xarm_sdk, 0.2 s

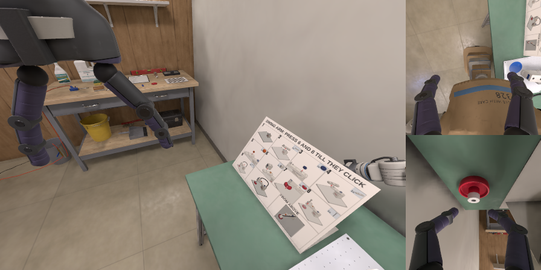R 434 -630 97, 71 0 -71, 0 100 0, 57, tips 0 -37 146, 0 36 146. L 276 64 480, 0 0 -100, 0 -100 0, 126, tips 0 75 146, 0 -74 147. Base. Camera 104 -23 604, 80 -18 -58, -22 -98 0
right.set_servo_cartesian([434.1, -629.9, 96.8, 180.0, 44.9, 179.7])
right.set_gripper_position(383)
right.move_thumb(0.0, -37.1, 145.9)
right.move_index(0.0, 36.4, 146.2)
left.set_servo_cartesian([276.3, 64.3, 480.0, -179.9, 0.1, 0.0])
left.set_gripper_position(850)
left.move_thumb(0.0, 74.6, 146.0)
left.move_index(0.0, -74.0, 146.6)
base.move(0.0, 0.0, 0.0)

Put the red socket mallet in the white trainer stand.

right.set_servo_cartesian([445.8, -628.2, 80.9, 180.0, 44.9, 179.7])
right.set_gripper_position(385)
right.move_thumb(0.0, -37.4, 145.9)
right.move_index(0.0, 36.8, 146.2)
left.set_servo_cartesian([275.9, 64.5, 480.1, -179.9, 0.1, 0.0])
